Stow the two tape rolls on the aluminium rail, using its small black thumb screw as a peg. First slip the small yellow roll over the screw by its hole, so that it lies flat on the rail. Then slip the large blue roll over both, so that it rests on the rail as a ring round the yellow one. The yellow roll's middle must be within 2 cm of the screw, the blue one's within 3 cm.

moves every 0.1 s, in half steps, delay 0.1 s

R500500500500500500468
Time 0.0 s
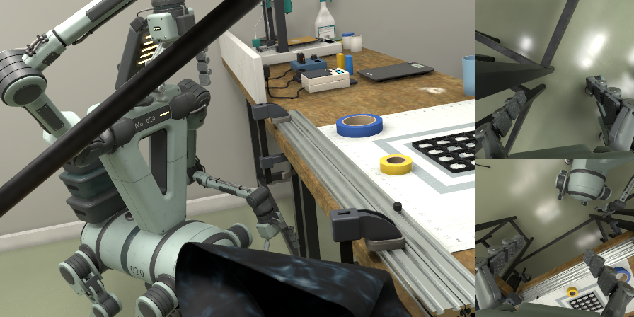C521 R470553494500600500560500580116e397531475 L513729602527596493432514428116e436664665

R506502499502506498500e499496504
R517504497507514497500e496490510
R529506497511522496500e501490508
R537510496513528494500e506498501
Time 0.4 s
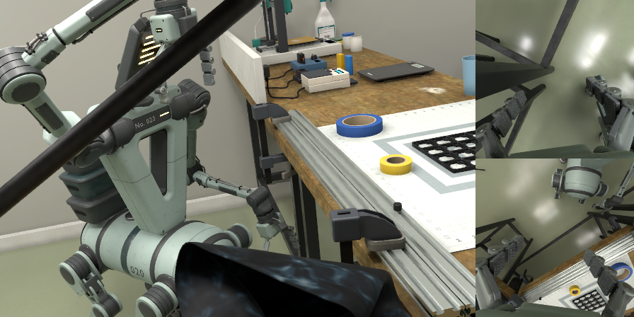C521 R474554494502600505568495573112e397530476 L513729602527596493432514428116e436664665

R539512494515532492500
R542512493516532490500
R542510493516532490500
R541510495515532492500
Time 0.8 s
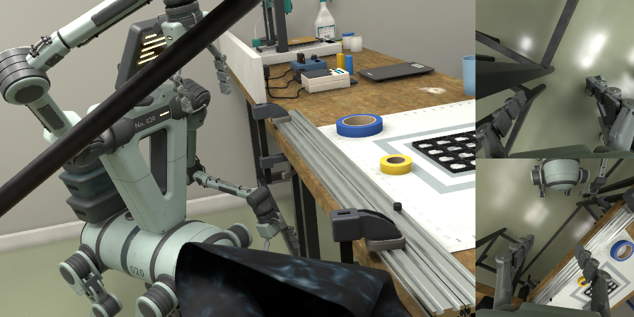C521 R483556493510598515583483553084e399531475 L513729602527596493432514428116e436664665

R541512495515532492500
R542510493515532492500
R542510493515532492500e501506496
R542510493516534490500
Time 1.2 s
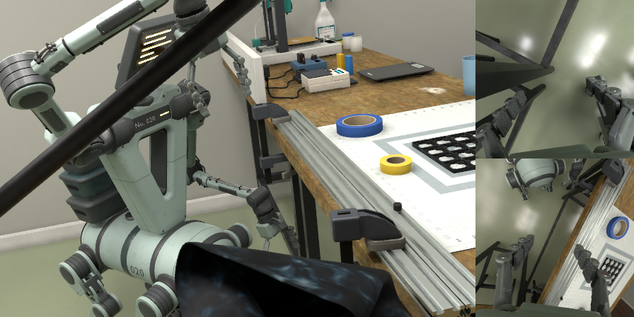C521 R491559491519596522591475532084e401533474 L513729602527596493432514428116e436664665

R541510495516532490500
R542510493515532492500
R542510493515532492500
R541510495515532492500
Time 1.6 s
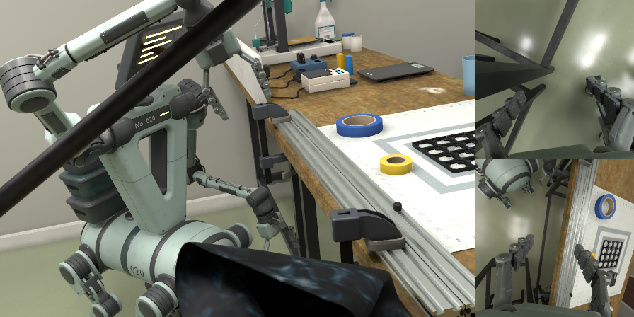C521 R502561490532591528594467501084e402535472 L513729602527596493432514428116e436664665

R540510492516532490500
R542512493516534490500
R542512493515534492500
R542510493515532492500
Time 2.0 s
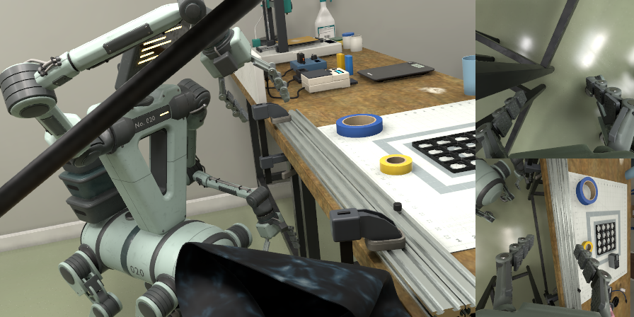C521 R511564488544585529589463473084e403537471 L513729602527596493432514428116e436664665

R542510493515532492500
R540510492515532492500
R539512494515532492500
R542512493516532490500
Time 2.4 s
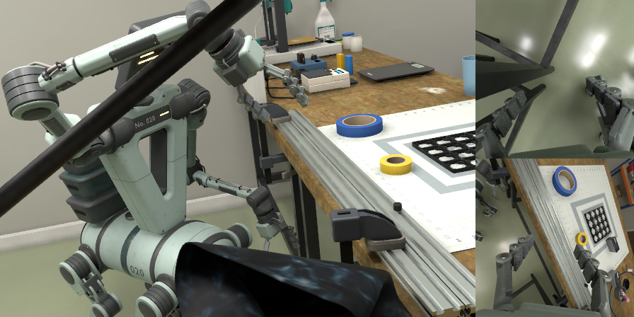C521 R520566486556579526577463447084e403538470 L513729602527596493432514428116e436664665

R542512493516532490500
R540514492515532492500
R540514492515532492500
R540514492515534492500
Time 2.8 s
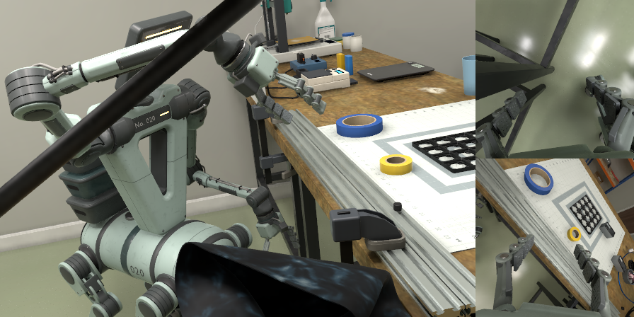C521 R529569485566572520559467426084e405539470 L513729602527596493432514428116e436664665

R538514492515534492500e508484513
R538514492515532492500e510482516
R538516492515532492500
R538518490513532492500
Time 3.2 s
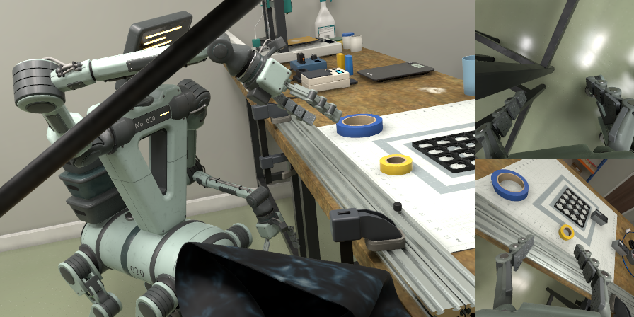C521 R538573483574567511536475410084e408535474 L513729602527596493432514428116e436664665

R538518492513532492500
R538518492515534492500
R536520492515534492500e526482525
R534520493515532492500e529490519
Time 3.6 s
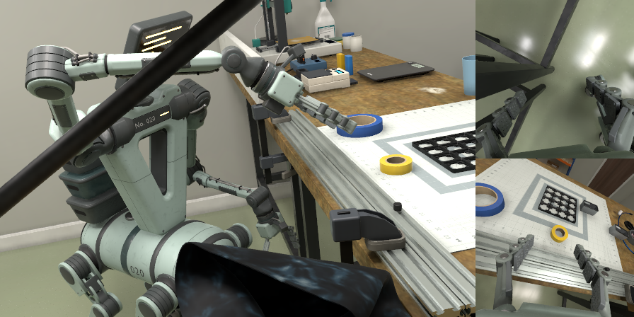C521 R547577481579562499511485402084e414531479 L513729602527596493432514428116e436664665

R534524491515532492500e533492520
R536524492515534492500e537492524
R531522495513530492500e535494524
R523518496511524494500e527496519
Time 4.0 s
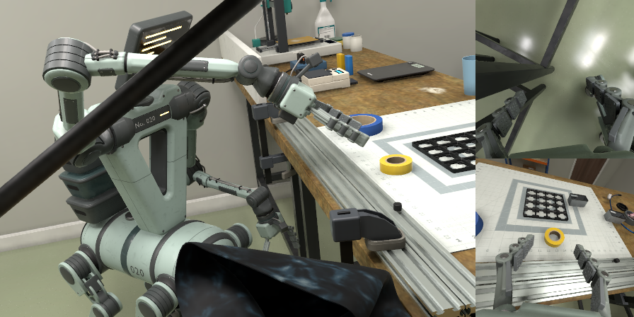C521 R554582480580558487486496401084e421530483 L513729602527596493432514428116e436664665

R515510496507516495500e518498511
Re507500505
hold
hold
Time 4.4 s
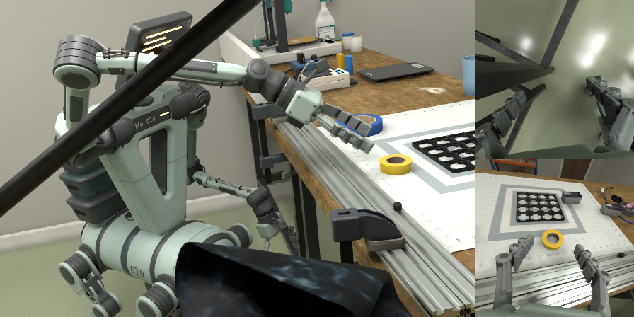C521 R556583479580557483479500402084e424530485 L513729602527596493432514428116e436664665

R502502500
R516518499e517516493
R533536497502500502500e533536485
R545548495e546554481
R552548492e548564479
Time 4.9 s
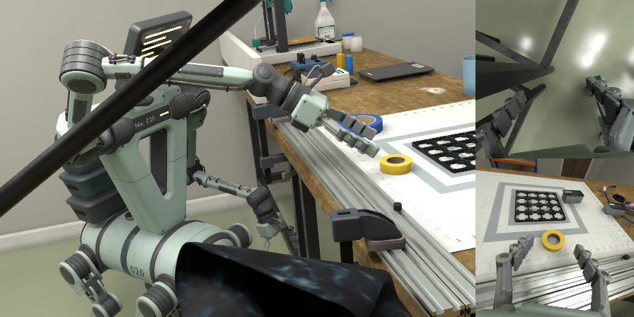C521 R561589479580558483479500402084e431537482 L513729602527596493432514428116e436664665

R544536493e539556484
R529522495e525536494
R515508496
hold
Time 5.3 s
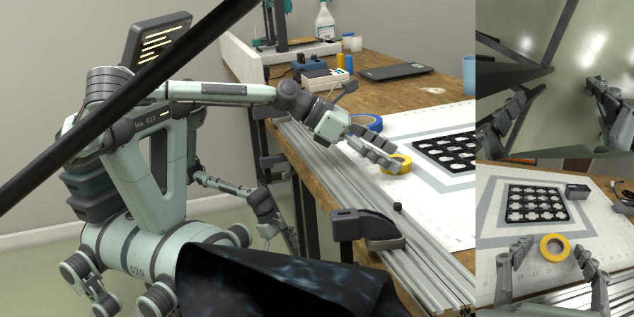C521 R569596477580558483479500402084e437546480 L513729601527596493432514428116e436664665

hold
hold
R500500500500500500460
R500500500500500500460
R500500500500500500460
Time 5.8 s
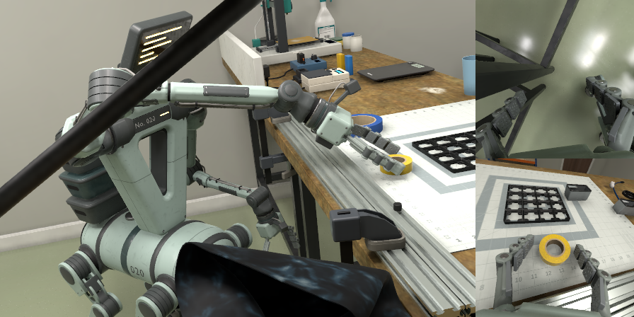C521 R569596477580558483479500402084e437546480 L513729602527596493432514428116e436664665

hold
R500500500500500500460
R500500500500500500460
R500500502500500500460
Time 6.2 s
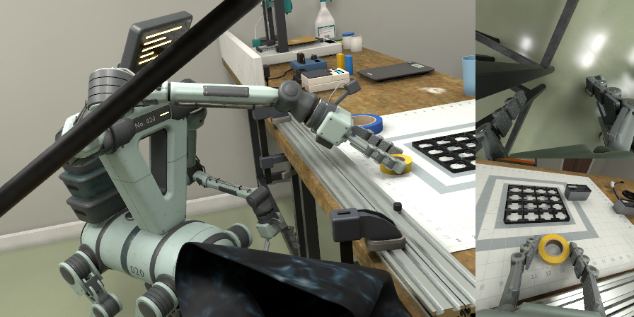C521 R569596477580558483479500402059e437546480 L513729602527596493432514428116e436664665

R500500500500500500490
R498496498500500500490
R497476491500500500490
R493452481500504500500
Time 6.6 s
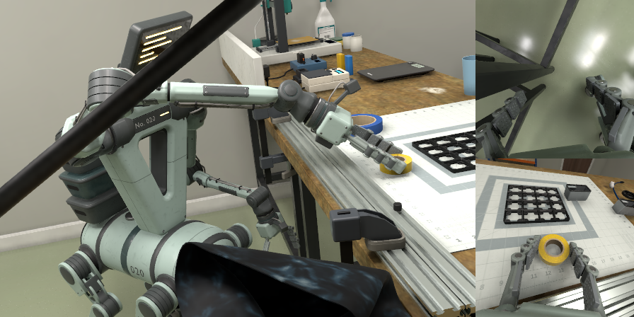C521 R569594476580558483479500402059e436545480 L513729602527596493432514428116e436664665

R485438457500518500500
R478438436498530500500
R474456421498534500500
R470480410500536500500
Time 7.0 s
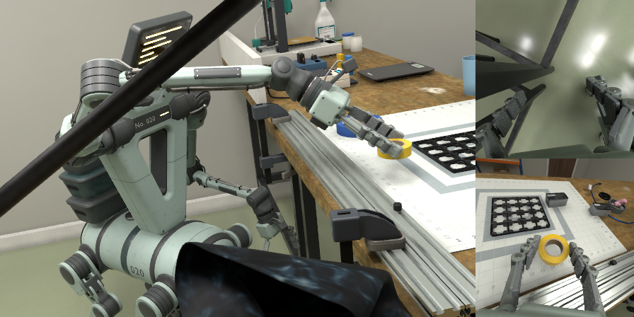C521 R565582463575558468461500408059e434540482 L513729602527596493432514428116e436664665

R469496404500536500500e495506493
R467502403498536500500e500512490
R467512405498536500500e504522486
R468518410498534500500e508524489
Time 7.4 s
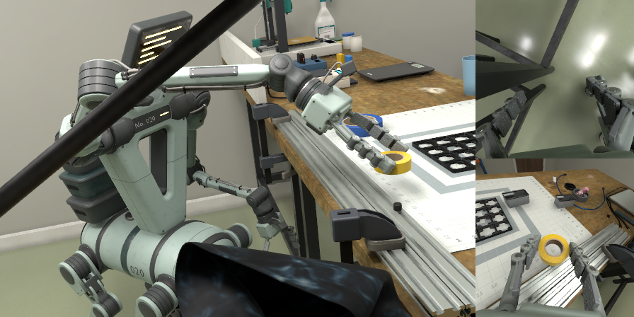C521 R557582442564558449438500422059e434543480 L513729602527596493432514428116e436664665

R475520427500526500500
R482516450500518500500
R490508474498510500500
hold
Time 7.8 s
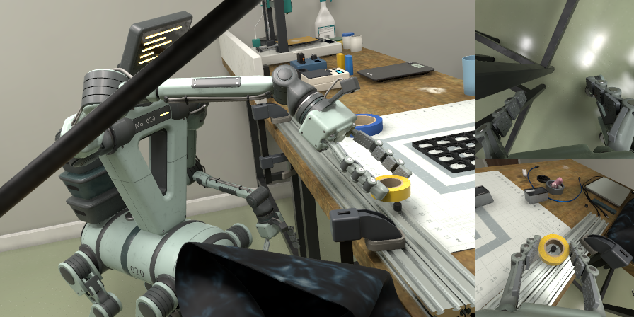C521 R553585430556557440427500432059e435546479 L513729602527596493432514428116e436664665

hold
hold
R505508495
R508516491
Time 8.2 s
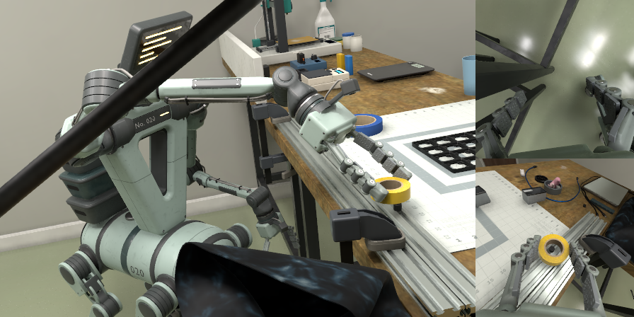C521 R554586430556557440427500432059e435546479 L513729602527596493432514428116e436664665

R508522491
R503520494e503516492
R500516498e500518488
R500514500e498514489
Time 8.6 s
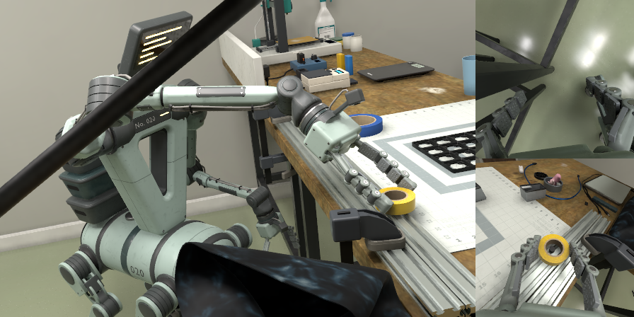C521 R555591429556557440427500432059e436550477 L513729602527596493432514428116e436664665

R500506500
R500502500
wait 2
R500502500500500500540
R500502500500500500540
R500502500500500500540
R500502500500500500540
R500502500500500500540
R500502500500500502540
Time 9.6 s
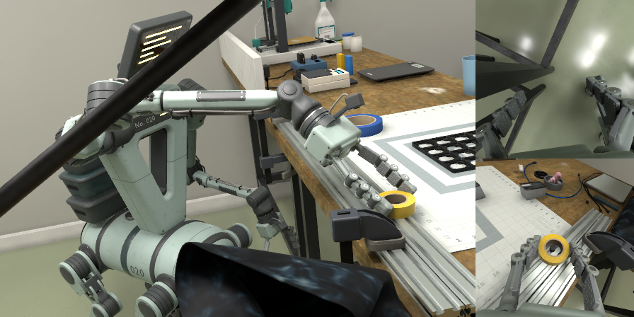C521 R555591429556557440427500432059e436551477 L513729602527596493432514428116e436664665

R500502500500500502540
R500498500500500500540
R500498500500500498540
R500498500500500500530
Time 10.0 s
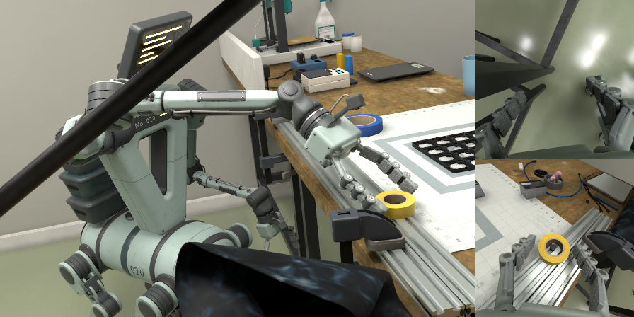C521 R555592429556557440427500432093e436551477 L513729602527596493432514428116e436664665

hold
hold
hold
hold
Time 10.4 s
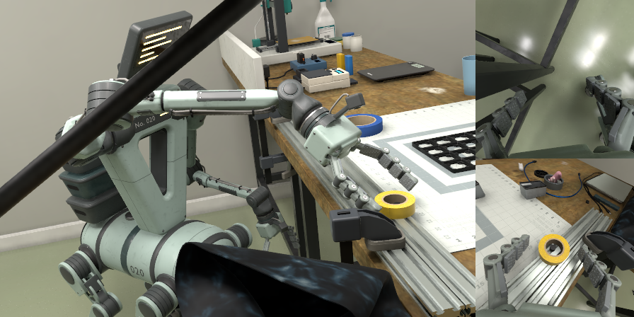C521 R554591429555558440427499432100e436551477 L513729602527596493432514428116e436664665

hold
hold
R495492507
R482474523
